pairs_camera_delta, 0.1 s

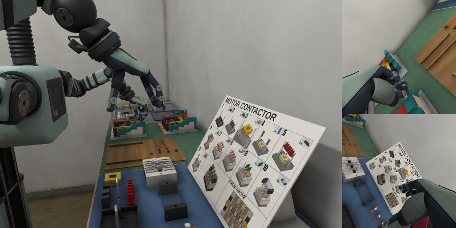R -78 -20 488, 3 97 23, 89 -13 44, 81, tips 13 -10 103, 18 89 104, 3 90 105, -11 90 102. L -154 19 1197, 4 98 21, -97 9 -23, 6, tips 12 -29 104, 20 -46 105, 4 -49 105, -9 -36 47. Base. Camera 394, -4 -97 -23

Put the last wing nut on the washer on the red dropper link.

R: position x=+0 y=-1 z=+0 rotation rx=+0.0 ry=+0.0 rz=-0.1 | L: position x=-16 y=-13 z=+48 rotation rx=+0.1 ry=+0.4 rz=-0.1 grip=-6 thumb thumb_x=+2 thumb_y=-14 thumb_z=-5 index index_x=-2 index_y=+7 index_z=-3 middle middle_x=+0 middle_y=+6 middle_z=-3 ring ring_x=+0 ring_y=+0 ring_z=+0
